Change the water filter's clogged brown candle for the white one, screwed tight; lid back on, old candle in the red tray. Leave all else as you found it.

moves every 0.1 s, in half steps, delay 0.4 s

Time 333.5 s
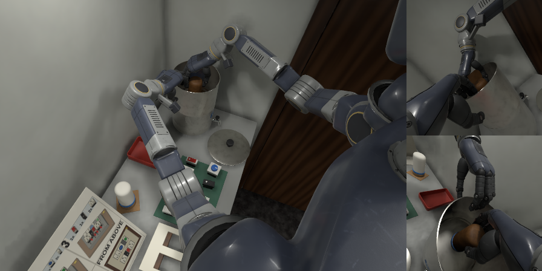C555 R509672431500600500400500494046t515519624i521581625m504579626r487572622l473588610e591632384 L494666414525588540454547425046t515484625i521423625m504422626r488421621l473420609e500643307

Rt500485500i500511500m500511500r500515500
Rt500490500i500505500m500505500
Ri500498500l499504498
Rl499502499
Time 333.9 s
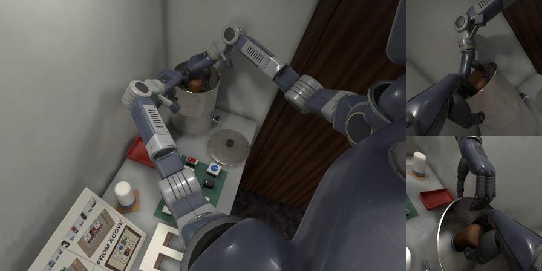C555 R510672431500600500400500494054t515515624i521585626m503583626r487577622l473590609e591632384 L494666414525588540454547425046t515484625i521423625m504422626r488421621l473420609e500643307

Rl499500500
Rl499498501
Rm501500500l499498501
hold
R500498497500502500500 Lt500495500i500504500m500505500r500504500l500504500
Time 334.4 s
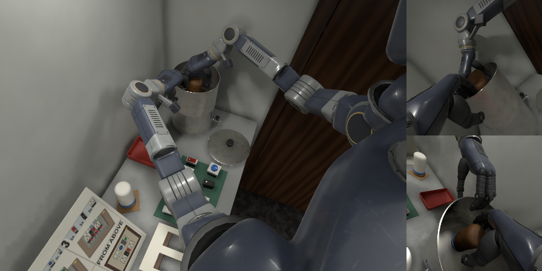C555 R510672431501600500400501494073t515503624i521591626m503591626r487591622l473595607e591632384 L494666414525588540454547425046t515484625i521423625m504422626r488421621l473420609e500643307

R500498497500508500500 L500498497i500505500m500506500r500505500l500505500
R500498497500516500500e512504499 L502500499t500495500i500505500m500506500r500505500l500505500
R499498496500526500500 Lt500495500i500505500m500506500r500505500l500505500
R498496497501536502500 Lt500496500i500505500m500506500r500505500l500505500
R498498497501538502500 Lt500496500i500505500m500506500r500505500l500501500
R496498495500538500500 Lt500495500i500505500m500506500r500505500
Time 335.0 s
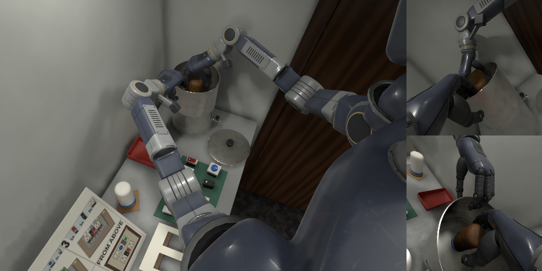C555 R510672431501600500400501498073t515503624i521591626m504591626r487591622l472593608e591633384 L494666414525588540454547425038t515480625i521427625m504427626r488425621l473423609e500643307

R498498497502538499500 Lt500495500i500505500m500506500r500505500
R498498497502538499500 Lt499495500i500505500m500506500r500505500
R498500497500538500500 Lt499495500i500505500m500506500r500499500
R498498497500538500500 Lt500495500i500505500m500506500r500499500
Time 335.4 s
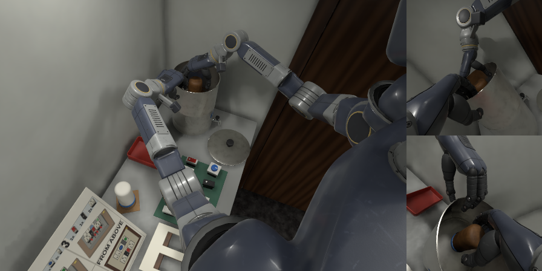C555 R509672431500600500402500520073t515503624i521591626m504591626r487591622l472593608e595636381 L495666414525588540454547425028t515475625i521432625m504433626r488431621l473425609e500643307

R498498497500538500500 Lt500495500i500505500m500506500
R499498496500538500500 Lt500495500i500506500m500506500
R498498497500538500500e490502497 Lt500495500i500506500m500501499
R498498497502538499500 Lt500499500i500506500
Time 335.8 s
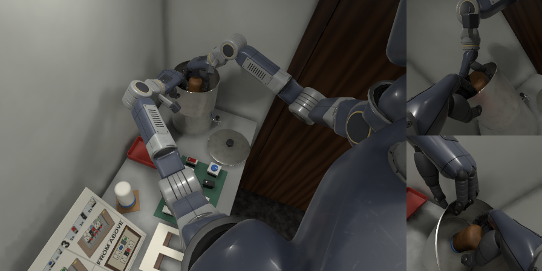C555 R509672431500600500414500551073t515503624i521591626m504591626r487591622l472593608e596640379 L494666414525588540454547425013t515468625i521439626m504442626r487433622l473425609e500643307

R498498497502538499500 Lt501493498i500503499m500505498r500501500
R498498497500538500500 Lt502482493i499509496m501509497r500503499
R498496497500538500500 Lt503471487i499515492m501511495r500504499l500502500
R499498498500538500500 Lt504470485i499514493m501512494r500505499
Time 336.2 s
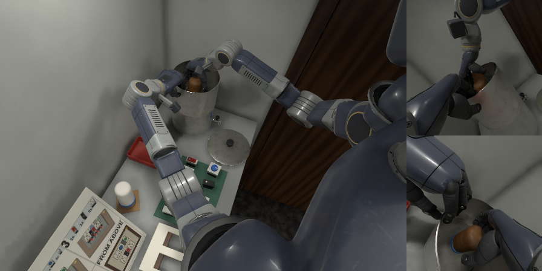C555 R508672431500600500432500573073t515503624i521591626m504591626r487591622l472593608e594642377 L494666414525588540454547425004t515464625i521445626m504444626r487433622l473424609e500643307

R499498498500538500500 L500498497t504471486l500503500
R499496498502538499500
R499496498502538499500
R500498497500538500500 Lr501505499
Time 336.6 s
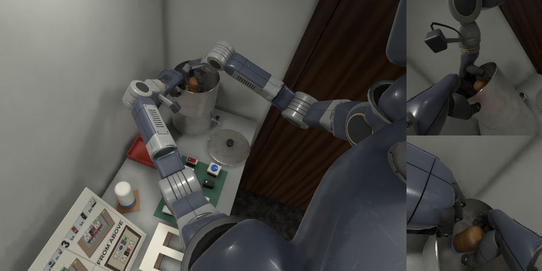C555 R508672431500600500456500590073t515503624i521591626m504591626r487591622l472593608e590642376 L494666414524589540453547425000t515462624i522448625m504446626r487434622l473424609e500643307

R500500497500538500500e471484505
R500500497500536500500
R500500497502528499500
R500500497502520499500
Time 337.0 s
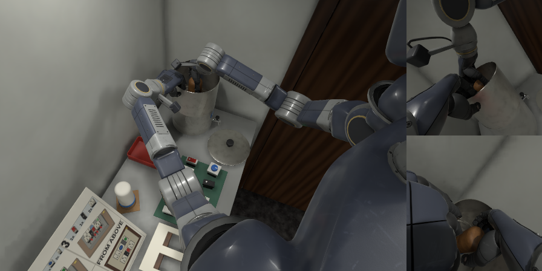C555 R508672432500600500484500599073t515503624i521591626m504591626r487591622l472593608e584641376 L494666414524589540453546425000t515462624i522448625m504446626r487434622l473424609e500643307

R499496498500512500500
R499496498
hold
hold
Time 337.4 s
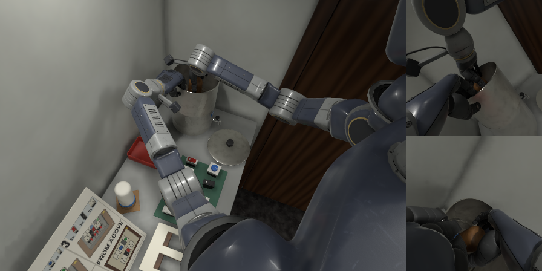C555 R508672432500600501508499600073t515503624i521591626m504591626r487591622l472593608e578639376 L494666414524589540453546425000t515462624i522448625m504446626r488435622l473425609e500643307

hold
hold
R503498498
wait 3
Rt500505500i500496500m500495500r500495500l501495501
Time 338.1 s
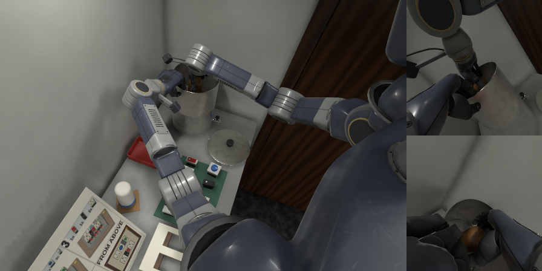C555 R508672432500600500511500599073t515503624i521591626m504591626r487591622l472593608e577638376 L494666414524589540453546425000t515462624i522448625m504446626r488435622l473425609e500643307

Lt505472486r500505498l501503500
Rt500505500i500496500m500495500r500495500l500495501
Rt500505500i500496500m500495500r500495500l500494500
Ri500496500m500495500r500495500
Rt500504500i500496500m500495500r500495500l500495500
Rt500504500i500496500m500494500r500495500l500495500
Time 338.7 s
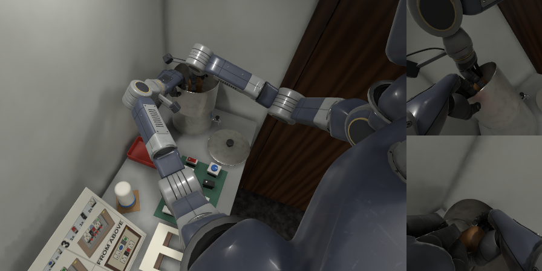C555 R508672432500600500511500599069t515505624i521588626m504588626r488588622l473590609e577638376 L494666414524589540453546425000t515462624i522448625m504446626r488435622l473425609e500643307

Rt500504500i500495500m500494500r500495500l500495500
Rt500504500i500495500m500494500r500495500l500495500
Rt500499500i500495500m500499500r500495500l500495500
Ri500494500r500495500l500495500
